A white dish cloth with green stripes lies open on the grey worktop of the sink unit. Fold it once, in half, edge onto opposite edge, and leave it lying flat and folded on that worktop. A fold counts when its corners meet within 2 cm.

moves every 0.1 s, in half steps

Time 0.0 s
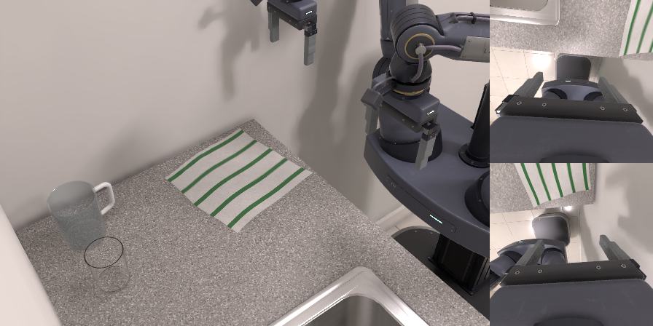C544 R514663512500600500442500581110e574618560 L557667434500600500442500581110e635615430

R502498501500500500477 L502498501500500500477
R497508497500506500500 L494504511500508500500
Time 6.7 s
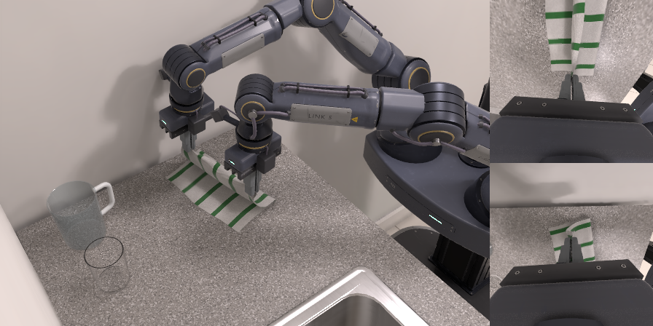C544 R456702478491599512577500563002e525638518 L491702444493600499571505571003e574650437

hold
R493508489 L493508491499500502500
R477524475 L479524475501500504500
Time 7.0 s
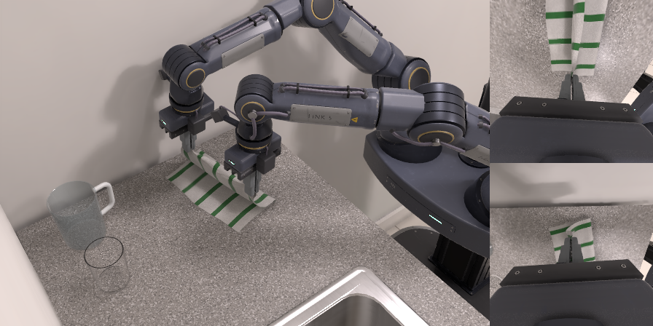C544 R456703478490599512577500563002e524639517 L491703443493600499571506571003e573650437

R467544467502500501500 L470546466501500504500
R469556468 L472556466501500504500
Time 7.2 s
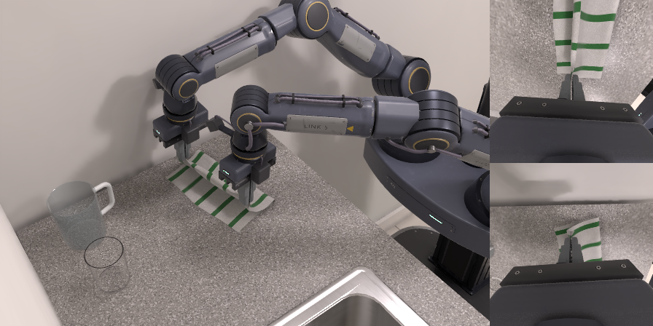C544 R452707474491599512577499563002e521644513 L487707439492600499570506571003e571654436

R480552478 L482552481501500504500
R491542488 L493540489
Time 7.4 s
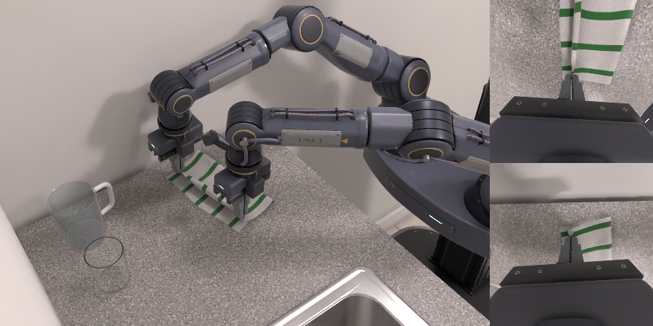C544 R449713472491599513577499563002e519648510 L485713437490600499570507571003e569657435

R499524496499500502500 L499524497499500504500
R503510499 L501510498
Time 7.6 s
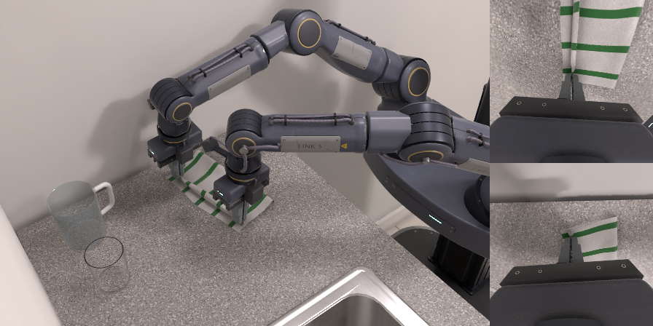C544 R449717471490599513577499563002e518649510 L484716437489599499570508571003e569657434

hold
L504498499
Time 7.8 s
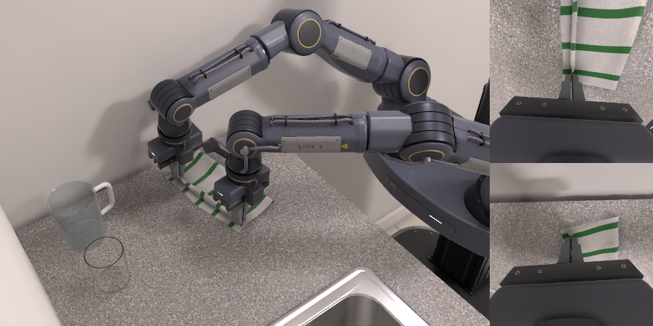C544 R449717471490599513577500563002e518649510 L484717437489599499570509571003e569657434

hold
hold
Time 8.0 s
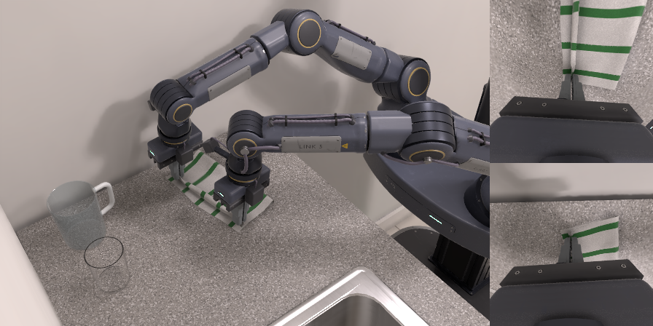C544 R449717471490599513577500563002e518649510 L484717437489599499570509571003e570657434

R503498499500500500538 L503498499500500500537
hold
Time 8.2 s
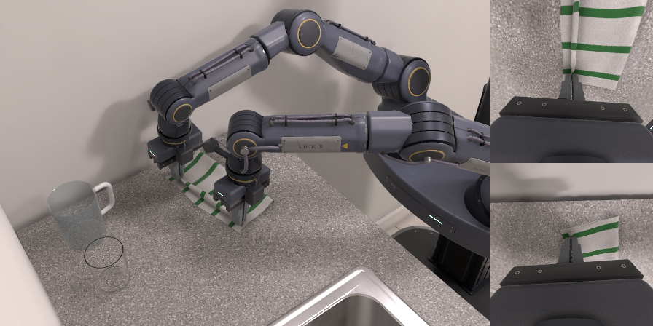C544 R449717471490599513577500563002e518649509 L484717437489599499570509571003e570657434

hold
hold
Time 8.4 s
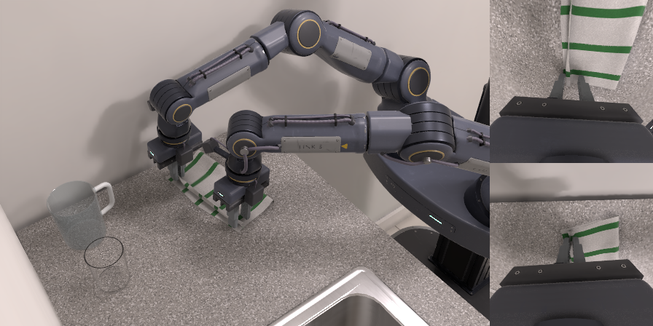C544 R449717471490599513577500563014e518649509 L484717437489599499570509571033e569657434

hold
hold
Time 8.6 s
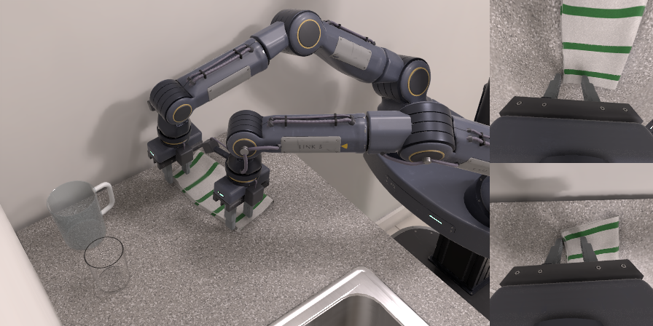C544 R449717471490599513577500563040e518649509 L484717437489599499570509571040e569657434

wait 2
R504498501500500500521 L504498499500500500521
R504488501 L504488499
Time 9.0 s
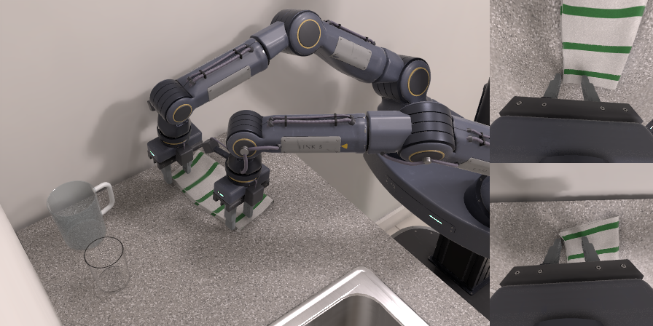C544 R449717471490599513577500563040e518649509 L484717437489599499570509571040e569657434

R504470501500500500540 L506472500500500500540
R511448504499500502540 L512450507502500501540
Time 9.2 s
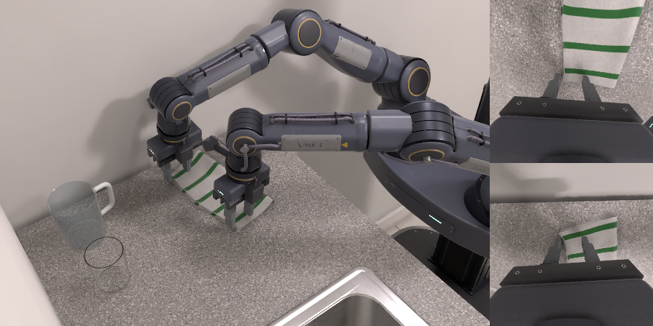C544 R449715471490599512577500563040e518649510 L484714437489599499570509571050e570657434

R525432513499500502540e515470518 L522432514500500500540
R540422525500500500540 L538420524500500500540
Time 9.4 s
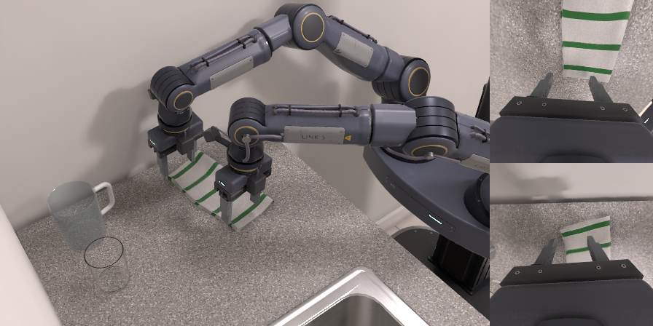C544 R450708472490599512577500563069e520645512 L486708438489599499570508571078e571654435

R553422536500500500540 L553420536500500500532
R562426541500500500529 L562426541
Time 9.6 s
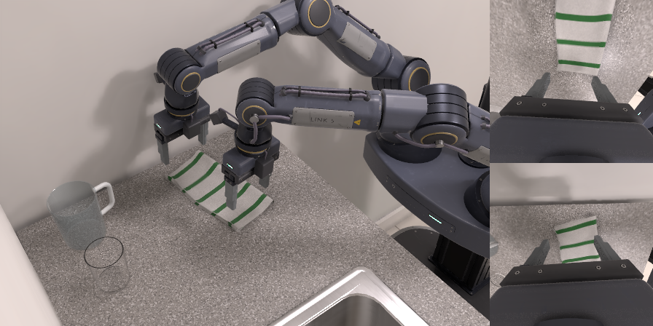C544 R455700476490599512577500563096e524639516 L491700441489599499570508571090e576647435

R565432543 L565434545
R560446541 L560446541
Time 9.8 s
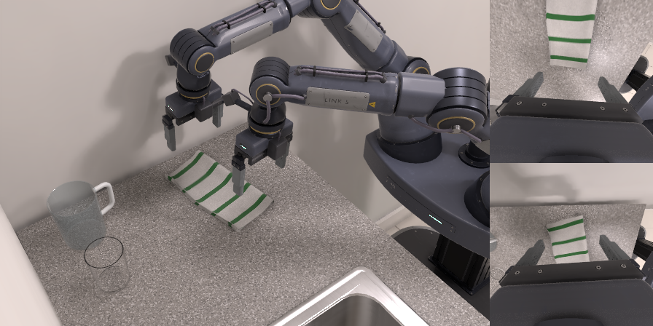C544 R462693480489599512577501563110e530633522 L497693446489599499570509571110e581640436

R553456536 L553456536
R536472524 L536472524
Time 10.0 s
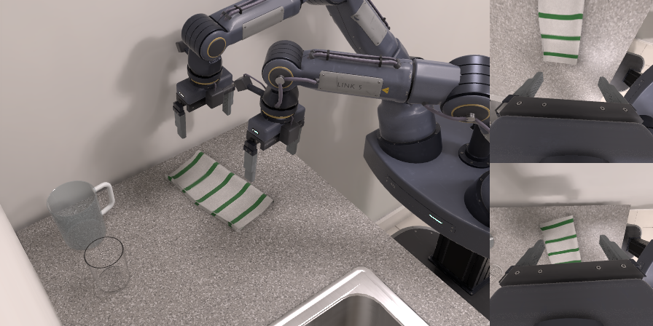C544 R467688484490599512577500563110e535629526 L503688450489599499570509571110e586635436

R517486511 L517488511
hold
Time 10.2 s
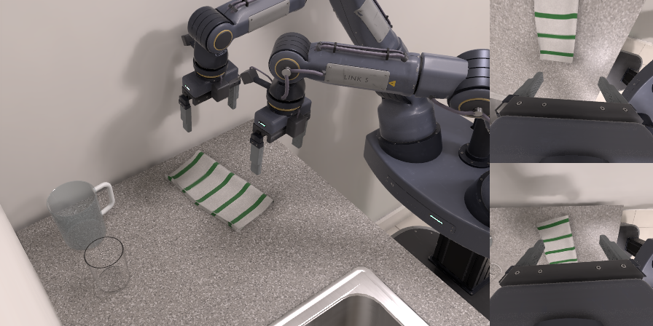C544 R469687486490599512577500563110e536627528 L505687451489599499570508571110e588634436

L503500499
hold
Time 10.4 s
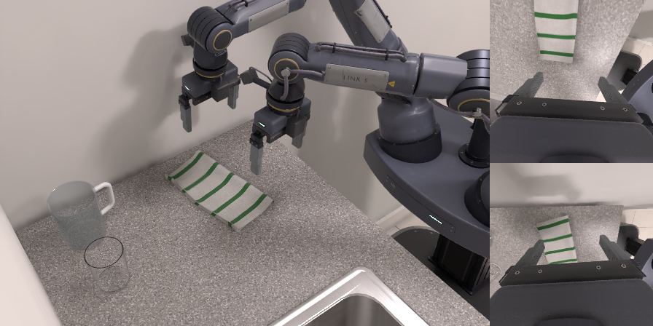C544 R469687486490599512577500563110e536627528 L504687451489599499570508571110e588634436

hold
hold
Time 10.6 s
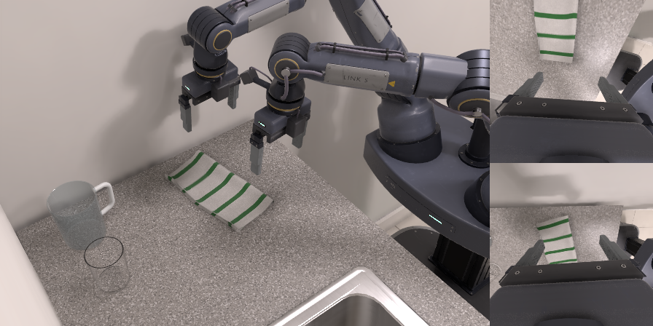C544 R469687486490599512577500563110e536627528 L505687451489599499570508571110e588634436

hold
hold
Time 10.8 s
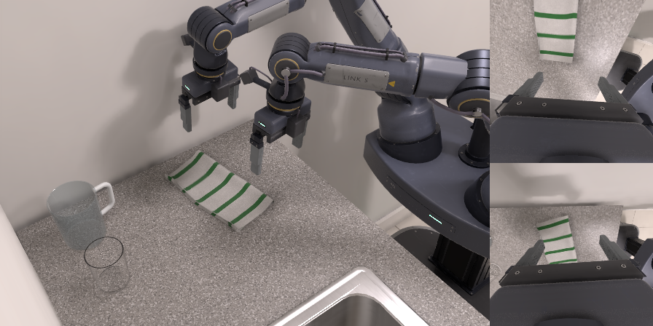C544 R469687486490599512577500563110e536627528 L505687451489599499570508571110e588634436

hold
hold
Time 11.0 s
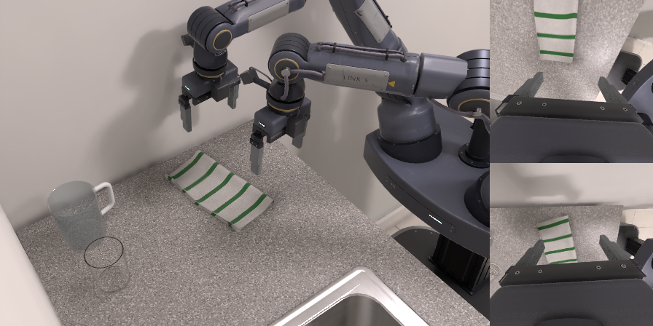C544 R469687486490599512577500563110e536627528 L505687451489599499570508571110e588634436

done
